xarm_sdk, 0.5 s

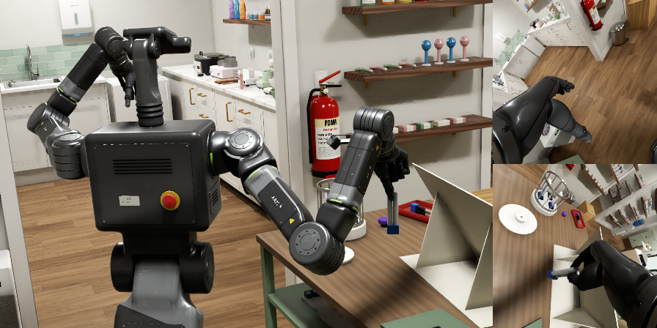R 35 -568 1129, -2 -21 -98, 99 -10 0, 1, tips 15 35 124, 16 57 125, 7 44 63, -10 42 56, -22 42 51. L 466 218 1311, 0 0 -100, -100 0 0, 96, tips 15 12 123, 21 -106 124, 4 -106 125, -13 -107 122, -28 -104 102. Base. Camera -1538 -547 1625, 95 20 -25, 19 -98 -7
right.set_servo_cartesian([34.6, -567.6, 1129.4, -179.8, 12.2, 84.2])
right.set_gripper_position(5)
right.move_thumb(15.1, 35.2, 123.9)
right.move_index(16.3, 57.0, 125.5)
right.move_middle(6.9, 44.4, 62.9)
right.move_ring(-10.5, 42.3, 56.2)
right.move_little(-21.8, 41.5, 51.2)
left.set_servo_cartesian([466.4, 218.0, 1310.7, -179.8, 0.0, -89.9])
left.set_gripper_position(850)
left.move_thumb(15.0, 12.0, 123.1)
left.move_index(21.1, -105.6, 124.2)
left.move_middle(4.0, -106.2, 125.3)
left.move_ring(-12.6, -106.9, 121.5)
left.move_little(-28.2, -104.4, 102.2)
base.move(0.0, 0.0, 0.0)

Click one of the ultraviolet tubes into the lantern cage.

right.set_servo_cartesian([147.4, -527.3, 1167.3, -180.3, 11.7, 111.7])
right.set_gripper_position(4)
right.move_thumb(16.1, 45.9, 120.4)
right.move_index(18.1, 45.5, 121.5)
right.move_middle(6.8, 44.3, 62.7)
right.move_ring(-10.7, 42.5, 55.9)
right.move_little(-20.9, 40.6, 51.9)
left.set_servo_cartesian([466.4, 217.6, 1310.9, -179.8, 0.1, -90.0])
